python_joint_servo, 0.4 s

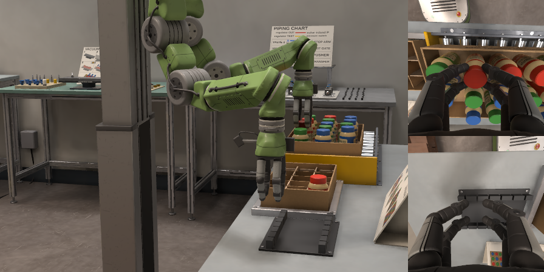R joints 41 -13 38 76 136 126 10, 364 -441 62, 0 -1 -100, 9 100 -1, 24, tips 19 -20 146, 18 20 146, -18 20 146, -18 -20 147. L joints 12 -14 34 92 122 145 15, 425 270 111, 1 0 -100, 10 100 0, 21, tips 19 17 146, 18 -20 146, -18 -22 146, -18 19 146. Torso joints 847. Base. Camera 454 -1881 474, -17 97 -19, 99 17 -1
right.servo_j([0.710, -0.235, 0.666, 1.334, 2.368, 2.192, 0.180])
right.gripper.move(0.024)
right.move_thumb(0.019, -0.020, 0.146)
right.move_index(0.018, 0.020, 0.146)
right.move_middle(-0.018, 0.020, 0.146)
right.move_ring(-0.018, -0.020, 0.147)
left.servo_j([0.209, -0.239, 0.592, 1.598, 2.133, 2.529, 0.257])
left.gripper.move(0.021)
left.move_thumb(0.019, 0.017, 0.146)
left.move_index(0.018, -0.020, 0.146)
left.move_middle(-0.018, -0.022, 0.146)
left.move_ring(-0.018, 0.019, 0.146)
torso.move(0.847)
base.move(0.000, 0.000, 0.000)

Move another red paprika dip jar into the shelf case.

right.servo_j([0.711, -0.234, 0.665, 1.336, 2.368, 2.192, 0.179])
right.move_ring(-0.018, -0.021, 0.146)
left.servo_j([0.180, -0.480, 1.177, 1.347, 1.928, 2.772, 0.080])
left.gripper.move(0.006)
left.move_thumb(0.018, -0.002, 0.137)
left.move_index(0.018, 0.009, 0.132)
left.move_middle(-0.018, 0.006, 0.134)
left.move_ring(-0.018, -0.012, 0.131)
